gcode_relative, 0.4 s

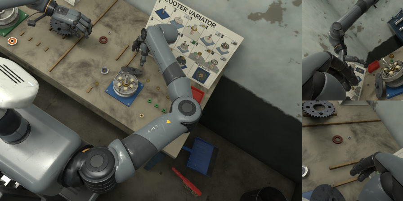R 613 -43 129, -40 -3 -91, 64 70 -31, 83, tips 17 -3 123, 28 96 125, 6 97 125, -13 40 67. L 519 190 186, 16 -51 -84, -25 81 -54, 31, tips 17 -23 123, 26 -70 124, 6 -71 125, -15 -71 121. Base. Camera 23 -277 1106, 41 7 -91, 52 -84 17

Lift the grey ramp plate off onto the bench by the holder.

T1 G91 G1 X-2.1 Y-2.7 Z-22.5 A4.0 B7.9 C9.1 S82.8
T2 G91 G1 X0.0 Y0.0 Z0.0 A0.0 B0.0 C0.0 S30.7
